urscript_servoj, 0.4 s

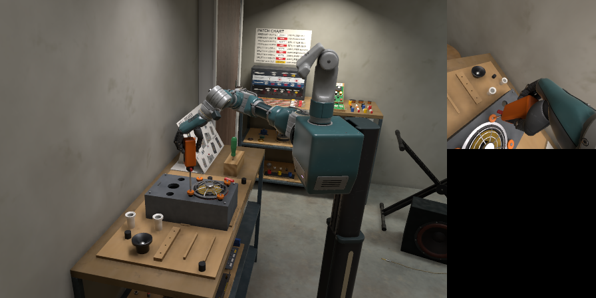R joints 96 60 -75 128 69 -91 61, 478 -165 324, 2 -8 -100, 100 4 1, 36, tips 9 20 124, 21 69 125, 4 72 126, -12 73 121, -28 69 109. Torso joints 761. Base. Camera 469 1100 836, -9 -92 -37, -100 8 2
servoj([1.6716, 1.0480, -1.3048, 2.2279, 1.1996, -1.5895, 1.0622])
rq_move(159)
set_thumb([0.009, 0.020, 0.124])
set_index([0.021, 0.069, 0.125])
set_middle([0.004, 0.072, 0.126])
set_ring([-0.012, 0.073, 0.121])
set_little([-0.028, 0.069, 0.109])
set_torso([0.761])
set_base([0.000, 0.000, 0.0000])

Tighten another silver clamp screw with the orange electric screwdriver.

servoj([1.6653, 1.0495, -1.3110, 2.2312, 1.1891, -1.5899, 1.0704])
rq_move(200)
set_thumb([0.022, 0.055, 0.113])
set_index([0.020, 0.057, 0.121])
set_middle([0.004, 0.064, 0.122])
set_ring([-0.012, 0.066, 0.119])
set_little([-0.027, 0.069, 0.109])
set_base([0.000, 0.000, -0.0001])
